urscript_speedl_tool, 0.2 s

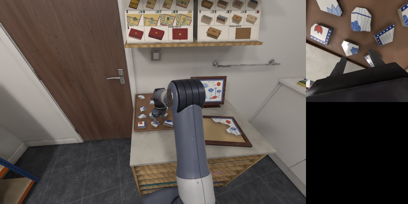R 44 612 551, 1 100 0, 64 0 77, 70. Base. Camera 1492, 0 63 77, 100 0 0

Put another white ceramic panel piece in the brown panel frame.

speedl(in_tool([0.037, -0.030, 0.015, 0.00, 0.00, 0.00]), a=5)
rq_move(92)
set_base([0.000, 0.000, 0.00])
